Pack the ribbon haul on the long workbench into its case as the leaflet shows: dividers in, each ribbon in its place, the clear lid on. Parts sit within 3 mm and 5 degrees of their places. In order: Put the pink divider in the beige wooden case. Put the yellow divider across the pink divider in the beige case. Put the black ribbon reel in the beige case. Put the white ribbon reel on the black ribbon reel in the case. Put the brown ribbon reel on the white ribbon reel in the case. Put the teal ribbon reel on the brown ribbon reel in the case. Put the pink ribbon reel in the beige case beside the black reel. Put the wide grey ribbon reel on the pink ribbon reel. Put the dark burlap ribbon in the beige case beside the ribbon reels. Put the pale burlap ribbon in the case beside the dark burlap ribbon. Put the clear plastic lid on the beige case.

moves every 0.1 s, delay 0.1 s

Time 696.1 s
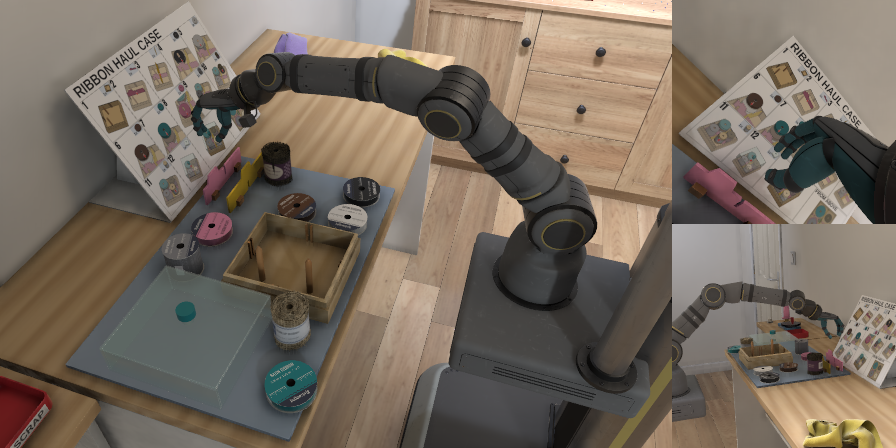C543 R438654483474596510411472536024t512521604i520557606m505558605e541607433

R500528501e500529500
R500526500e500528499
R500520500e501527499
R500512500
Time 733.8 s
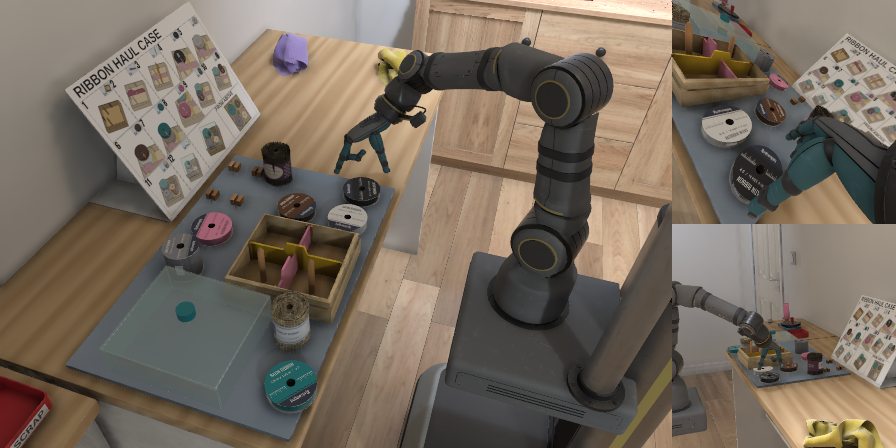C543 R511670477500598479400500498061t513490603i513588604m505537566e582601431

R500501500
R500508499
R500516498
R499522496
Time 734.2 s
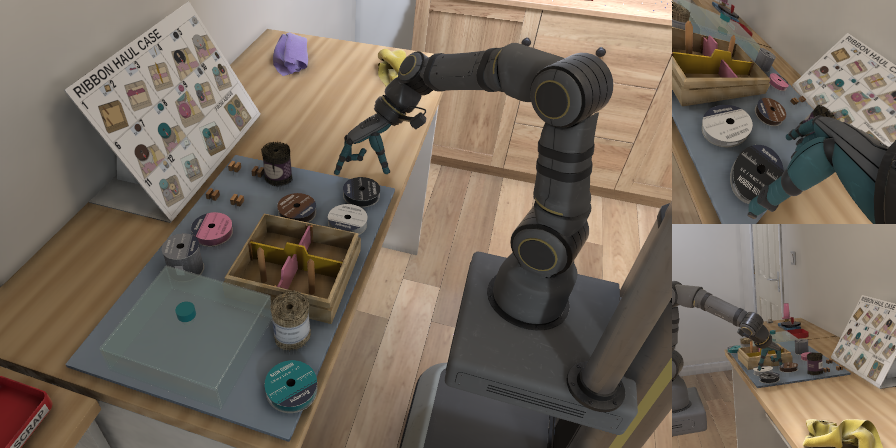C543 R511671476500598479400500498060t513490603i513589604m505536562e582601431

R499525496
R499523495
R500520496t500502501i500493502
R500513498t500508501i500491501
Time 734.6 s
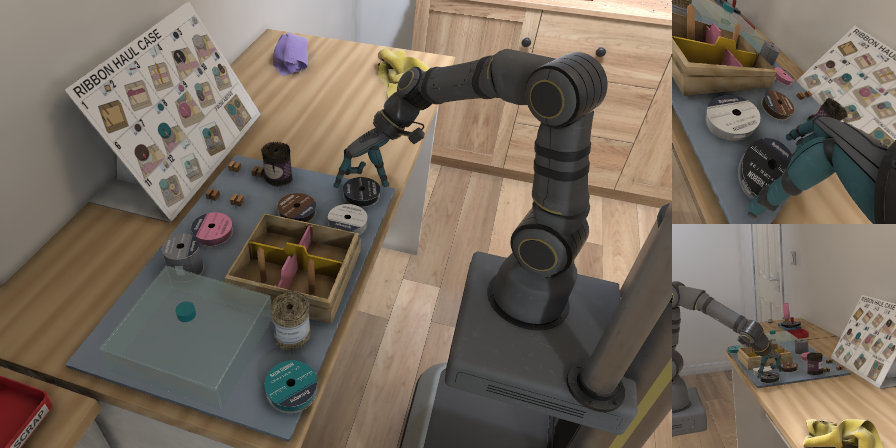C543 R511678475500598479400500498060t513490603i513588604m505536562e580601432

R500508499t500512501
Ri500495500
Rt500502502i500497501
Rt500507502i500489502m500500498
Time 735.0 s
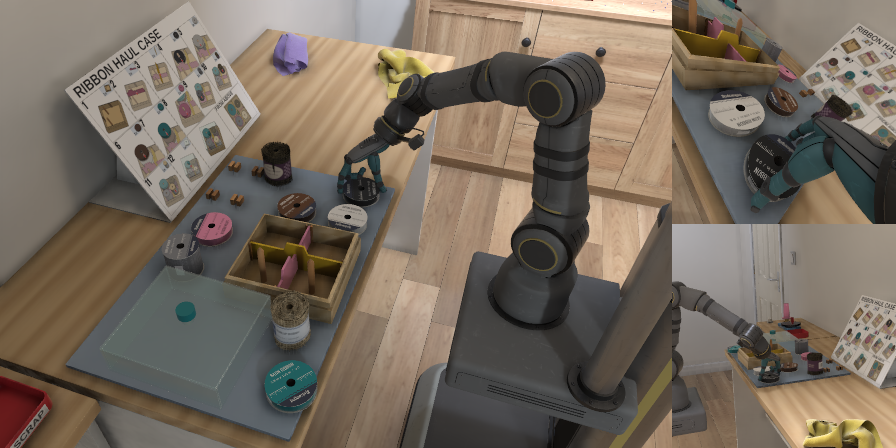C543 R511680475500598479400500498052t513494604i513582605m505536562e580601432

Rt500512502i501482502m500500497
Rt500515502i500482501
Rt500517502i501482500m500500497
hold
Rm500500497
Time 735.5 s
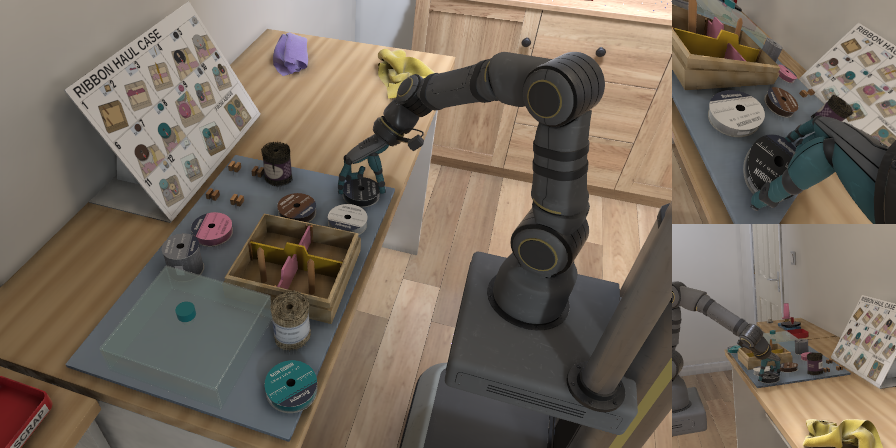C543 R511681475500598479400500498050t513496605i513579605m505537558e580601432

R500498500t500516502
R499487499500499500500
R497472497500497500500i500482501m500500498
R493454491500495500500
R488443484500492500500t500515502m500500498
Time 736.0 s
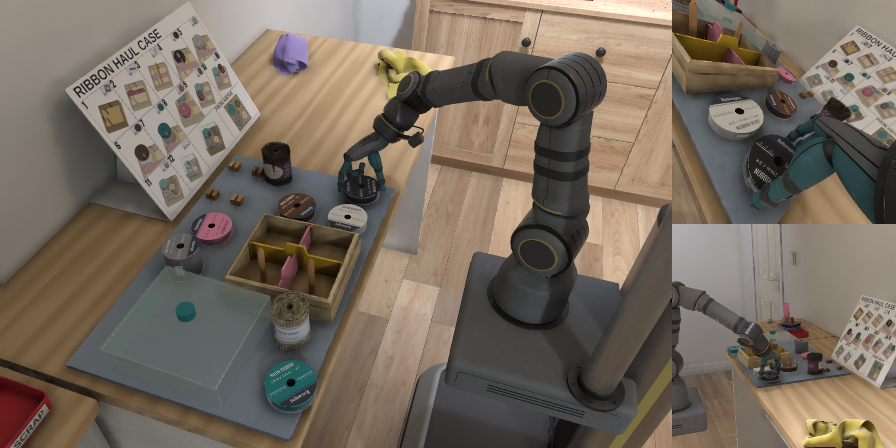C543 R511678474500598479400500497050t513496605i513579605m505537556e581601431

R481440474500490500500
R474444464500489500500
R467453455500489500500m500501499
R462463449499489500500
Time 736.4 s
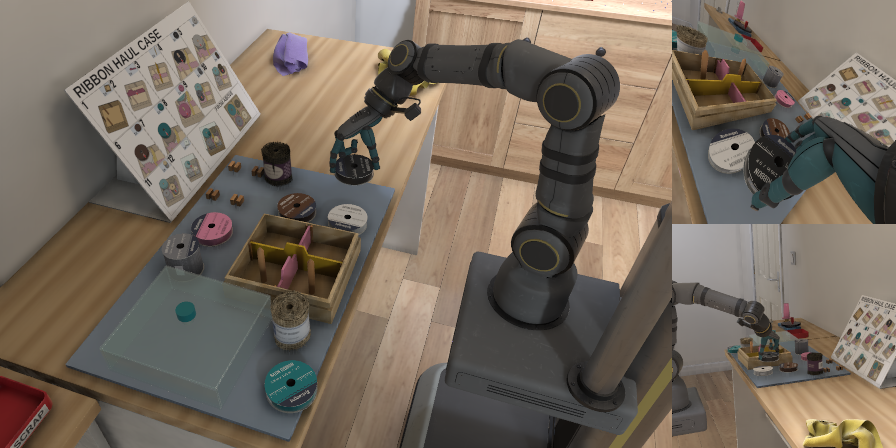C543 R506660467502598480401500487050t512495605i513579606m505537554e584600428

R459473444499489500500
R457480442499489500500
R456487440500489500500
R456493439500489500500
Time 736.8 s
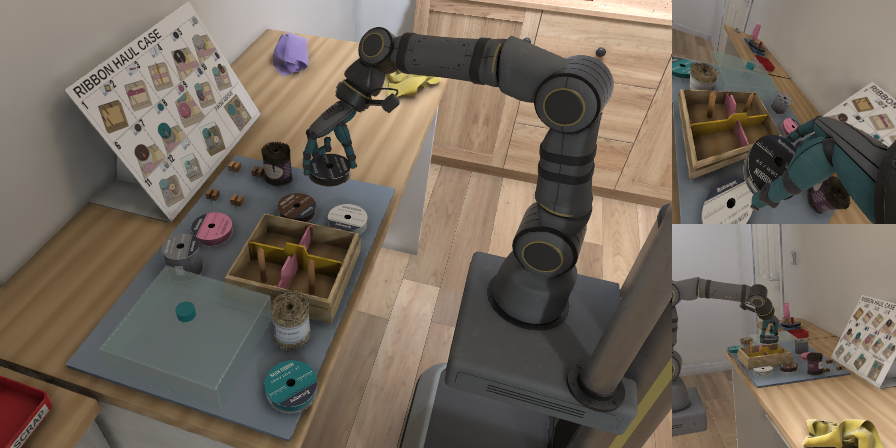C543 R493650451505598480403500476050t512495605i513579606m505538553e581600428

R456500439500488501500
R456505439499489501500
R457510441499489501500
R460514445499490501500
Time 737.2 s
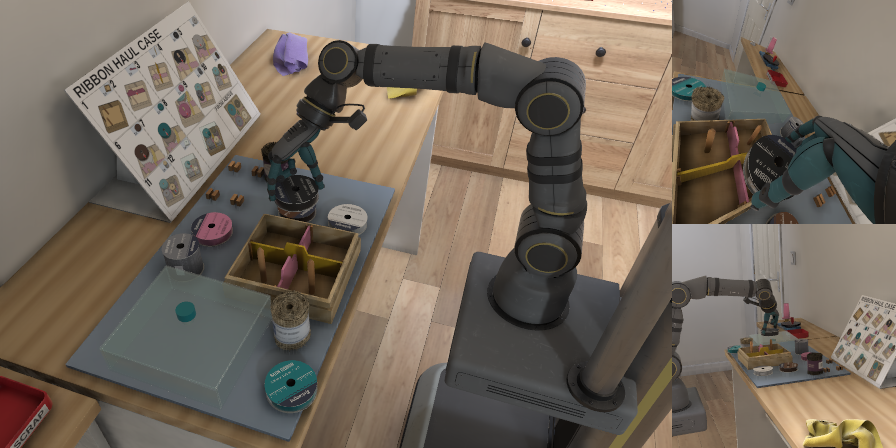C543 R481649434508598481406501465050t512495605i513579606m505538553e573602428

R468518456500492501500
R477519468500494501500
R487514482
R493508491
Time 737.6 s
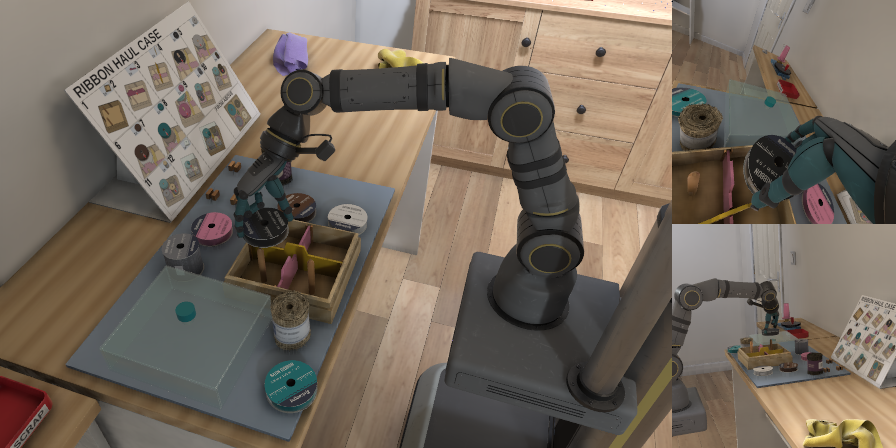C543 R468654417510598482411500455050t512495605i513579606m505538553e563605428

hold
hold
R500500501
hold
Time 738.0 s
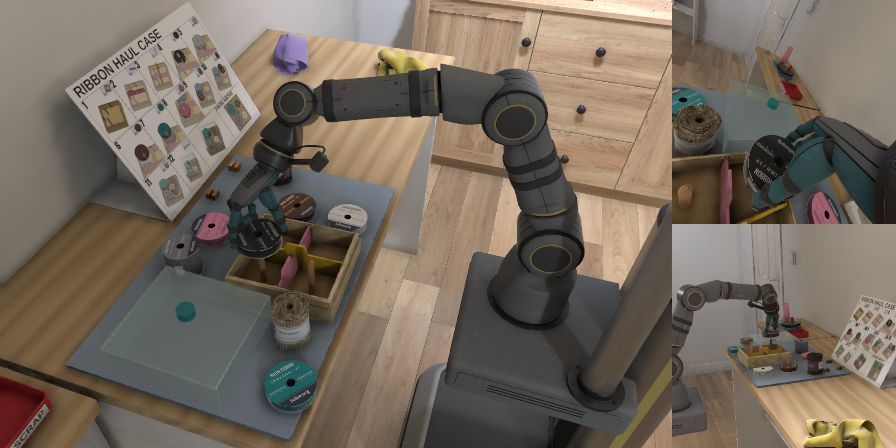C543 R467656415509598482411500454050t512495605i513579606m505538553e561606428

R500501501
R500506501
R501513501499500501500
R501518501
R501522501
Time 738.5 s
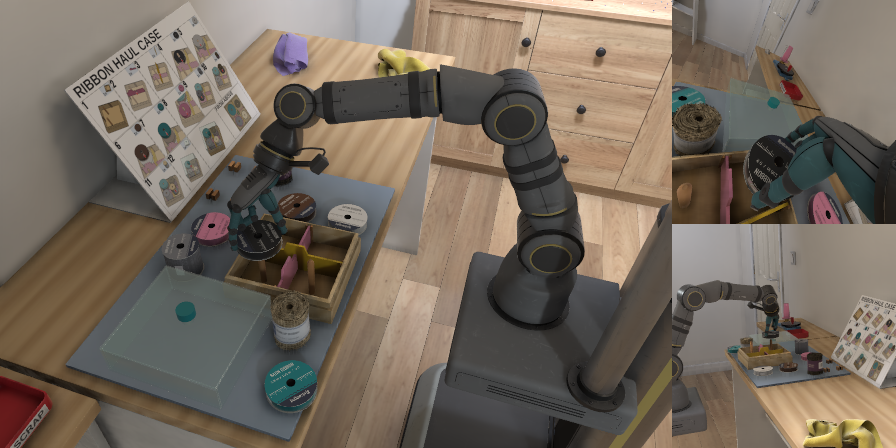C543 R467658415509598481411499454050t512495605i513579606m505538553e561606428

R500528500
R500534500
R500538501
R500539501
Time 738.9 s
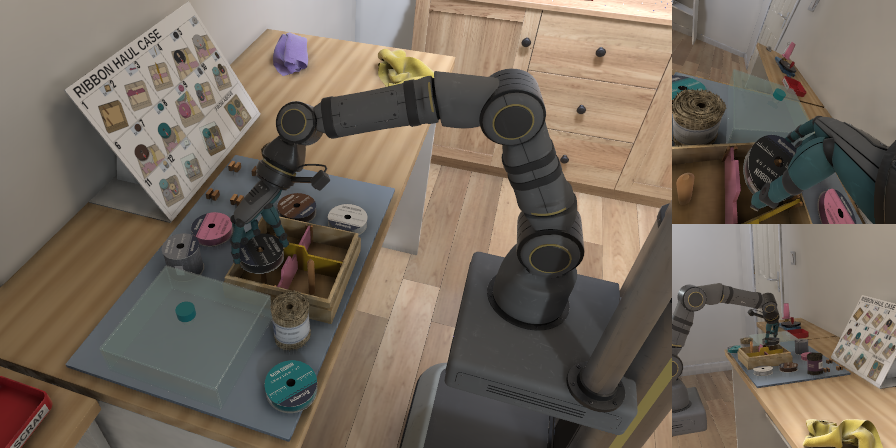C543 R467666415508598481411499454050t512495605i513579606m505538553e561606429

R500534501
R501526501t499511502i501486501
R501516500t500504501i501495501
R501509500t501500500i500501500
